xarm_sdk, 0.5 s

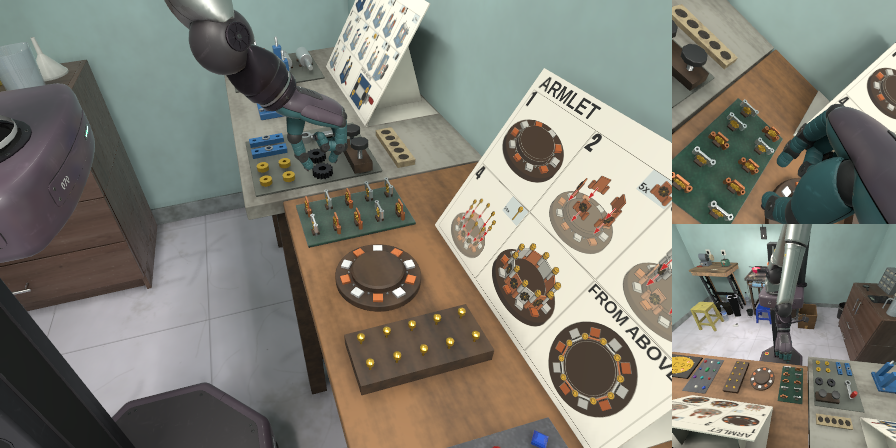R 459 116 151, 0 0 -100, 99 16 0, 15, tips 15 25 124, 15 67 125, 6 43 74, -10 40 66, -21 39 60. Base. Camera 357 -486 525, 15 75 -64, 97 -24 -7
arm.set_servo_cartesian([458.5, 116.2, 150.7, 179.9, 0.1, 99.2])
arm.set_gripper_position(132)
arm.move_thumb(15.3, 25.4, 124.4)
arm.move_index(15.5, 67.3, 125.5)
arm.move_middle(6.1, 43.4, 73.9)
arm.move_ring(-9.7, 40.1, 66.4)
arm.move_little(-20.8, 38.8, 59.8)
base.move(0.0, 0.0, 0.0)

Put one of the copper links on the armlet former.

arm.set_servo_cartesian([453.8, 101.7, 143.0, 179.9, 0.0, 99.5])
arm.set_gripper_position(39)
arm.move_thumb(15.5, 33.5, 123.0)
arm.move_index(15.9, 58.3, 124.1)
arm.move_middle(6.1, 43.5, 72.6)
arm.move_ring(-9.7, 40.1, 65.4)
arm.move_little(-20.9, 38.8, 58.4)
